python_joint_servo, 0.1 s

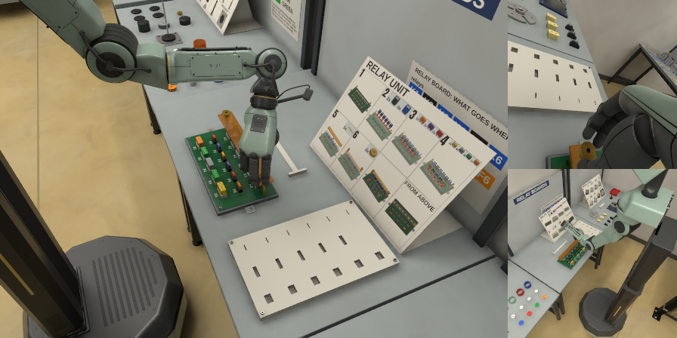R joints 17 25 63 -35 -101 111, 534 -266 91, 0 -1 -100, -64 -77 0, 27, tips 19 33 148, 31 79 150, 8 79 150, -14 49 79. Torso joints 813. Base. Camera 227 -876 784, 30 64 -71, 91 -42 -1
arm.servo_j([0.296, 0.429, 1.092, -0.604, -1.767, 1.929])
arm.gripper.move(0.027)
arm.move_thumb(0.019, 0.033, 0.148)
arm.move_index(0.031, 0.079, 0.150)
arm.move_middle(0.008, 0.079, 0.150)
arm.move_ring(-0.014, 0.049, 0.079)
torso.move(0.813)
base.move(0.000, 0.000, 0.000)

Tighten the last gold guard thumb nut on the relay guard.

arm.servo_j([0.298, 0.430, 1.090, -0.602, -1.767, 1.931])
arm.move_ring(-0.014, 0.048, 0.080)
